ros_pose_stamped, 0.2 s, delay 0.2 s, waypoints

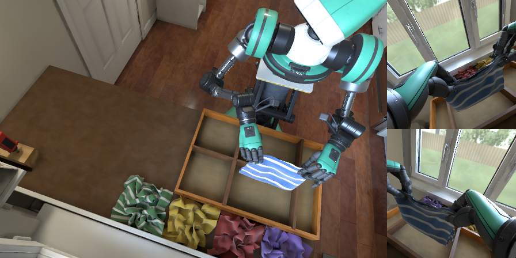R 563 -84 980, 31 49 -81, 91 11 41, 1, tips 15 34 126, 20 51 126, 4 49 126, -12 47 122, -28 48 109. L 561 73 976, 31 -39 -87, -92 10 -37, 1, tips 15 -35 126, 21 -51 126, 3 -50 127, -12 -47 122, -27 -90 109. Base. Camera 943 -280 1764, -47 -8 -88, -29 96 7
right_pose: {position: {x: 0.5626, y: -0.0839, z: 0.9803}, orientation: {x: -0.596, y: -0.743, z: -0.302, w: 0.032}}
right_gripper: {position: 0.0012}
right_thumb: {thumb_x: 0.0149, thumb_y: 0.0338, thumb_z: 0.1257}
right_index: {index_x: 0.0199, index_y: 0.0506, index_z: 0.1256}
right_middle: {middle_x: 0.0037, middle_y: 0.0495, middle_z: 0.1264}
right_ring: {ring_x: -0.0123, ring_y: 0.0469, ring_z: 0.1215}
right_little: {little_x: -0.0278, little_y: 0.0484, little_z: 0.1094}
left_pose: {position: {x: 0.5615, y: 0.0732, z: 0.9763}, orientation: {x: 0.621, y: -0.740, z: 0.256, w: 0.005}}
left_gripper: {position: 0.0009}
left_thumb: {thumb_x: 0.0153, thumb_y: -0.0350, thumb_z: 0.1259}
left_index: {index_x: 0.0208, index_y: -0.0515, index_z: 0.1260}
left_middle: {middle_x: 0.0030, middle_y: -0.0502, middle_z: 0.1270}
left_ring: {ring_x: -0.0123, ring_y: -0.0470, ring_z: 0.1221}
left_little: {little_x: -0.0275, little_y: -0.0899, little_z: 0.1090}
base: {forward: 0.0000, left: 0.0000, turn_left: 0.000}

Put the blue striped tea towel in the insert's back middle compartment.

right_pose: {position: {x: 0.5627, y: -0.0857, z: 0.9803}, orientation: {x: -0.595, y: -0.743, z: -0.304, w: 0.032}}
right_gripper: {position: 0.0000}
right_thumb: {thumb_x: 0.0171, thumb_y: 0.0549, thumb_z: 0.1187}
right_index: {index_x: 0.0198, index_y: 0.0391, index_z: 0.1210}
right_middle: {middle_x: 0.0045, middle_y: 0.0420, middle_z: 0.1227}
right_little: {little_x: -0.0278, little_y: 0.0491, little_z: 0.1094}
left_pose: {position: {x: 0.5614, y: 0.0718, z: 0.9764}, orientation: {x: 0.621, y: -0.741, z: 0.255, w: 0.002}}
left_gripper: {position: 0.0005}
left_thumb: {thumb_x: 0.0166, thumb_y: -0.0575, thumb_z: 0.1184}
left_index: {index_x: 0.0197, index_y: -0.0391, index_z: 0.1213}
left_middle: {middle_x: 0.0043, middle_y: -0.0412, middle_z: 0.1223}
left_ring: {ring_x: -0.0122, ring_y: -0.0473, ring_z: 0.1219}
left_little: {little_x: -0.0277, little_y: -0.0900, little_z: 0.1086}
base: {forward: 0.0050, left: 0.0247, turn_left: 0.000}
